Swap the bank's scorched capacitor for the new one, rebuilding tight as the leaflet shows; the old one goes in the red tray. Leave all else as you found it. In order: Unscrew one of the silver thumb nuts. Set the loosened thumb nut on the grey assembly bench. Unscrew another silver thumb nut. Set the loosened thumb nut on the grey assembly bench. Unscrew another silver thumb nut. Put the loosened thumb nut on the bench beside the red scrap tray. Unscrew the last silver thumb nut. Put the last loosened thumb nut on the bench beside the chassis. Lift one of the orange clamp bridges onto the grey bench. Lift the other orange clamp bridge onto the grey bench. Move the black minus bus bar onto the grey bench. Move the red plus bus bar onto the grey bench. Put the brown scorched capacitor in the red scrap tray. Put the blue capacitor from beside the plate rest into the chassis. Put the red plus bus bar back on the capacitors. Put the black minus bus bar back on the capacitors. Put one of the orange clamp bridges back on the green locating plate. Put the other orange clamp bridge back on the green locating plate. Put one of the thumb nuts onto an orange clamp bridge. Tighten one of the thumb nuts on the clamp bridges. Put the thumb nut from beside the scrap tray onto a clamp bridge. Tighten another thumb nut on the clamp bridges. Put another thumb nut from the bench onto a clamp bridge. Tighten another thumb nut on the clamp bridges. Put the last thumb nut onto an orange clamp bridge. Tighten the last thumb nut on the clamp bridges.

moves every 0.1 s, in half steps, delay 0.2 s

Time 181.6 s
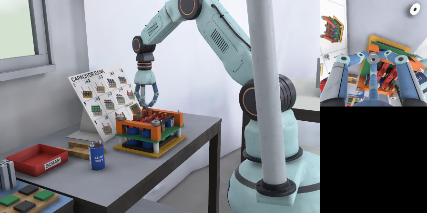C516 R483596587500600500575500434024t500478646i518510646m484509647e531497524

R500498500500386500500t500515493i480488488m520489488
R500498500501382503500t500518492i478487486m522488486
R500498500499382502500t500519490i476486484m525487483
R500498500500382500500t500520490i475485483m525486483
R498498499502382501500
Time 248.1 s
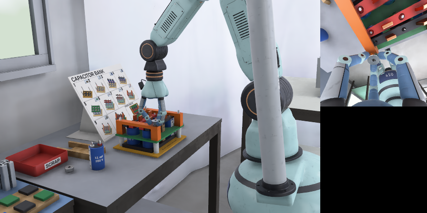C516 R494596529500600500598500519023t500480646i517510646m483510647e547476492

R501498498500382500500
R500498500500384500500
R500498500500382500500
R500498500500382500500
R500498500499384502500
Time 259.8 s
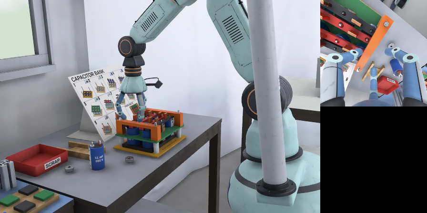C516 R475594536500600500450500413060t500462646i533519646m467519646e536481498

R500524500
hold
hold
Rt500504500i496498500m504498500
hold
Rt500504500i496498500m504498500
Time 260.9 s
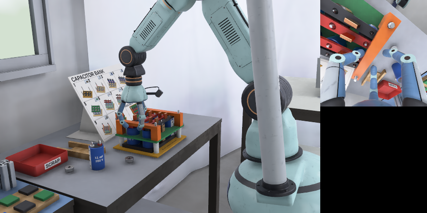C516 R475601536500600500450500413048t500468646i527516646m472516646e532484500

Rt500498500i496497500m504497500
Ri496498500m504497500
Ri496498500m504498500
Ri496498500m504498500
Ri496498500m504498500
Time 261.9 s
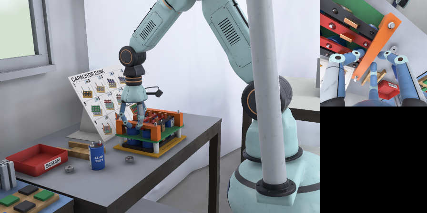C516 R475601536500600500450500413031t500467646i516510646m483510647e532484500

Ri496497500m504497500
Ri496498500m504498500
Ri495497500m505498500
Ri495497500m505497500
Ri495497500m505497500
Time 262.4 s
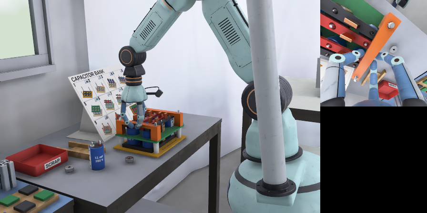C516 R475601536500600500450500413023t500467646i511506647m489506647e532484500

Ri499499499m505497499
Rt500504499i495497496m505497496
Rt500509498i490494493m509494493
Rt500512497i486492491m512492491
hold
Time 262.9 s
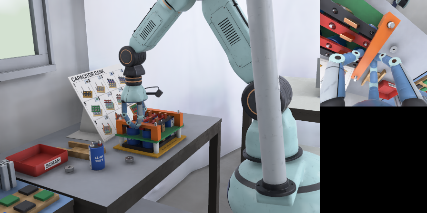C516 R475601536500600500450500413016t500467646i507504646m494504647e532484500

Rt500511497i487492492m513492492
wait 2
R500484500
R500466500
R500450500
R500438500
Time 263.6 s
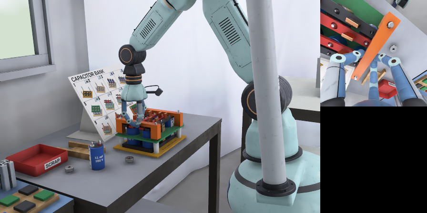C516 R475599536500600500450500413014t500468646i506504646m495503646e533483500

R500434500
R498438499
R490448488
R480466474
R466496454
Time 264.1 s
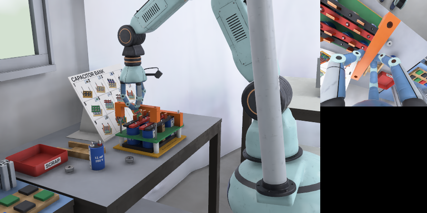C516 R475583536500600501450500413014t500468646i506503646m495503646e540479495

R451524436
R439538421
R435544413
R434544411
R434544411
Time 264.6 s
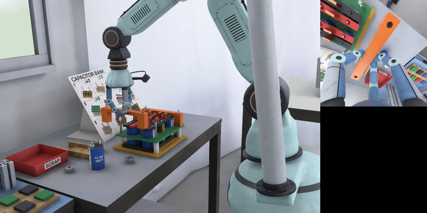C516 R463586519500600501450501413014t500468646i506503646m495503646e535480492

R434544411
R432546410
R432546410
R435544413
R440544419
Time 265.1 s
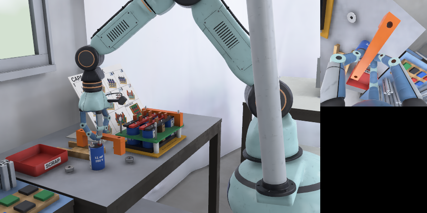C516 R445599494500600501450501413014t500468647i506503646m495503646e520489487

R445546427
R462552452
R481552476
R494540492
R499526497t500508498i490494494m509494494
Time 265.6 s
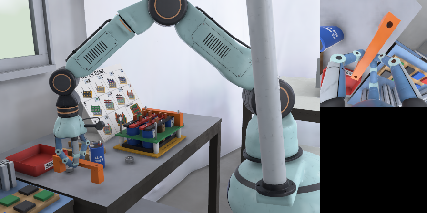C516 R432612475500600501450501413014t500468647i506503646m495503646e505501479

R500512500t500503499i497498498m503498498
Rt500499500i501501500m499501500
Rt500497500i503502500m497502500
R501502503t500495500i504502500m496502500
Rt500483500i524513500m476513500
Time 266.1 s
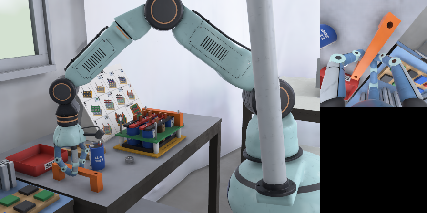C516 R431617475500600501450500413017t500467647i507505646m493505646e502504478

Rt500486500i526514500m473515500
Rt500493500i521512500m479512500
Rt500504500i510506500
Rt500508500i503502500
Rt500508500m499500500
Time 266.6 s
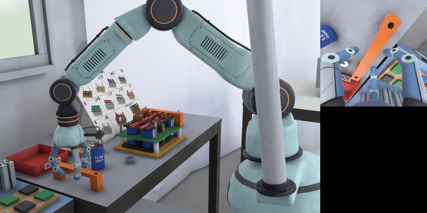C516 R432617475500600501450500413064t500453647i532518646m468519647e502504478

hold
hold
hold
R500482500
R500460500
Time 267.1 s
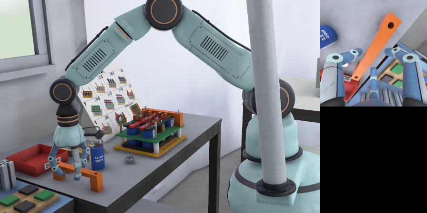C516 R432617475500600501450500413061t500461647i533519646m467519647e502504478

R504430506500508500500
R511408517500518500500
R528410542498538499500
R544426567499558497500
R560452587501578498500
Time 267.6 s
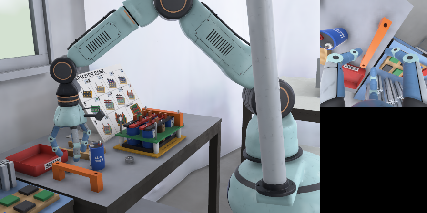C516 R433600478499600501442500419061t500461647i533519646m467519647e508497479

R569478599501594498500
R569494603500600500500
R571498606500602500500
R572500607499604497500
R571500604501602498500
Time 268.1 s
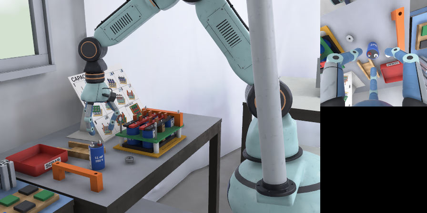C516 R450591503499600500401499488061t500461647i533519646m467519647e523486488

R571500604501600498500
R573500605501602498500
R571500604501602498500
R569500603501602498500
R571500604501602498500
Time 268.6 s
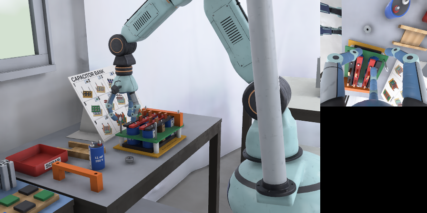C516 R470591533500600499435500576061t500461647i533519646m467519647e533482497

R571502606501600498500
R571502604503594499500
R569500603503586499500
R567500598501564498500
R561500590501540498500
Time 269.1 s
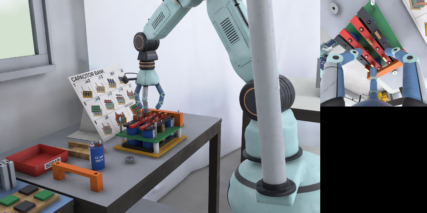C516 R489591562499600499524501597061t500461647i533519646m467519647e538483506

R546502567503522499500
R528500542
R512500519
hold
hold
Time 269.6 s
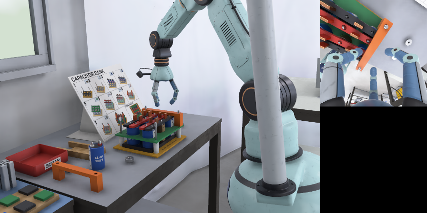C516 R501591581500600499550501587061t500461647i533519646m467519647e541487516

R500500500500500500500
R500502500
R503518499
R504536495
R504544495
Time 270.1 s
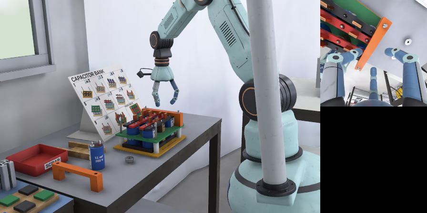C516 R501592581500600500550500587061t500461647i533519646m467519647e541487516

R501542498
R500526500
hold
hold
Rt500505500i496498500m504498500
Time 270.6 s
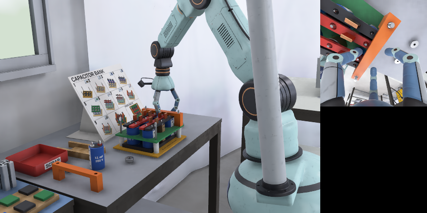C516 R502601580500600500550500587061t500461647i533519646m467519647e539489519

hold
Rt500505500i496498500m504498500
Rt500505500i496498500m504498500
Rt500505500i496498500m504498500
Rt500505500i496497500m504498500
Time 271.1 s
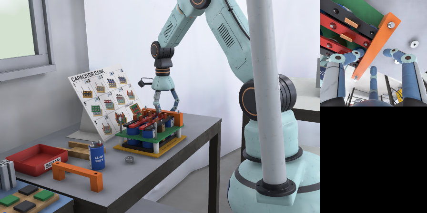C516 R502601580500600500550500587051t500467647i529517646m470517646e539489519

Rt500499500i496497500m504498500
Ri496497500m504498500
Ri496498500m504498500
Ri496498500m504498500
Ri496498500m504497500
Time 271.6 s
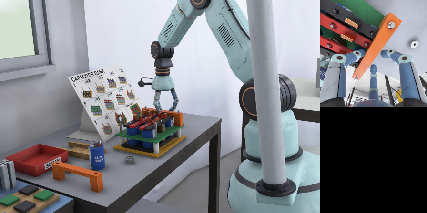C516 R502601580500600500550500587041t500468647i523513646m476514646e539489519

Ri496498500m504497500
Ri496498500m504497500
Ri496498500m504498500
Ri496498500m504498500
Ri496497500m504498500
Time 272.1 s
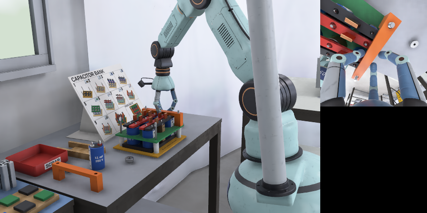C516 R502601580500600500550500587033t500468647i518511646m482510647e539489519

Ri496497500m504498500
Ri496497500m504498500
Ri496498500m504497500
Ri495498500m504497500
Ri495497500m505497500
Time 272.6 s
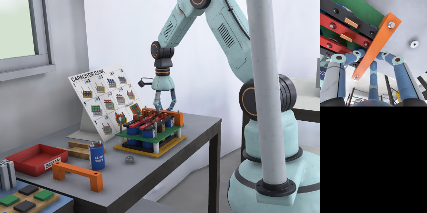C516 R502601580500600500550500587025t500468647i513507647m487507647e539489519

Ri495497500m501500500
Ri495496499
Rt500502499i498498498m503498498
Rt500507498i493496495m508495496
Rt500511497i489493492m513492493
Rt500513496i487492491m513492492
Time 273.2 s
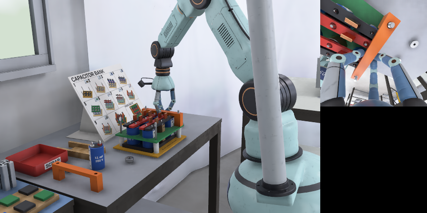C516 R502601580500600500550500587019t500467647i507505647m490506647e539489519

Ri488492492
hold
hold
R500482500
R500462500
R500448500
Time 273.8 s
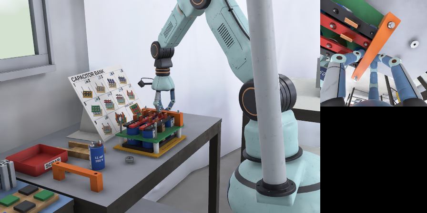C516 R502601580500600500550500587014t500469647i506504646m494504646e539489519

R500436500
R499432502
R499436504
R497454516
R494482534
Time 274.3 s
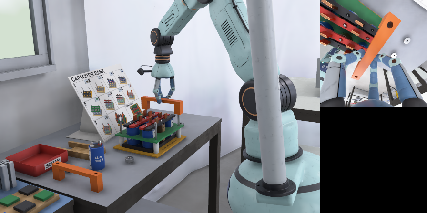C516 R502587580500600500550500587014t500469647i506504646m494504646e542485514

R490518558
R487546578
R484566592i489492493
R483576594
R486588580
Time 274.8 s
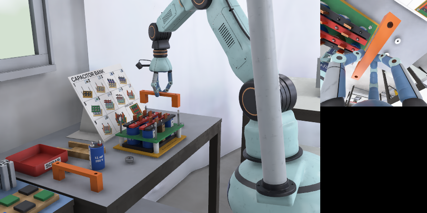C516 R500585592500600499550500587014t500469647i506504646m494504646e539491523

R489596560
R494588536
R497574516
R499550504
R500530500t500509497i492493495m508494495
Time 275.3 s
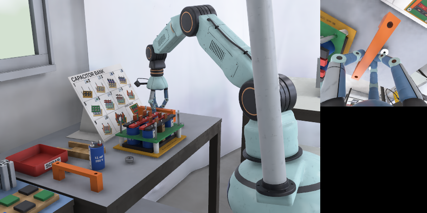C516 R496609611500600499550501587014t500469647i506504646m494504646e532512541

R501514498t500503499i497498498m503498498
Rt500499500i501501500m499501500
Rt500497500i503502500m497502500
Rt500495500i504502500m496502500
Rt500483500i527514500m474514500
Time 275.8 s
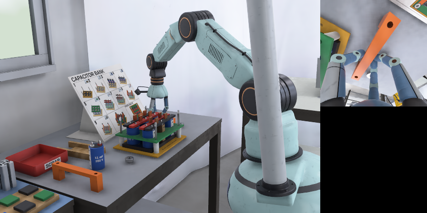C516 R496617612500600500550500587016t500468647i507505646m493505646e531516543

Rt500486500i527514500m474514500
Rt500494500i521511500m480511500
Rt500504500i508505500m491504500
Rt500508500i502501500
hold
